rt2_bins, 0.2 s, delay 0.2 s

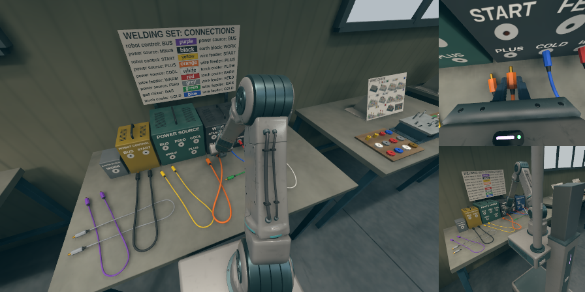R 600 -43 58, 51 3 -86, 5 -100 -1, 21. Base. Camera 3 124 680, 71 -21 -67, -29 -96 0

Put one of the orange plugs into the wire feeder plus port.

0 128 128 128 128 128 129 254 128 128 128
